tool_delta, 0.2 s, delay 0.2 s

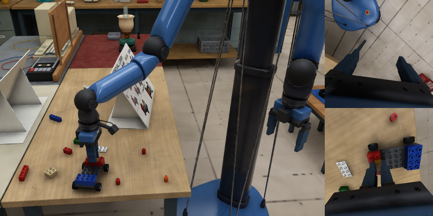R -239 669 835, 0 100 -1, -9 -1 -100, 14. L 385 538 768, 0 100 0, 55 0 -84, 94. Base. Camera 737, 0 49 87, 100 -1 0

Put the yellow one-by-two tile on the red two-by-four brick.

R500499503500500500515 L499500500 B500500500
